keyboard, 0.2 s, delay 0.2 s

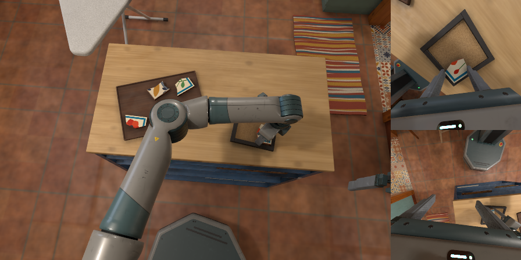R 483 696 37, 0 100 0, -94 0 33, 128. L 262 934 271, 0 100 0, 68 0 74, 68. Camera 1831, 0 95 30, 100 0 0

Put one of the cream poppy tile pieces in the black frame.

L> f3 s1 x6
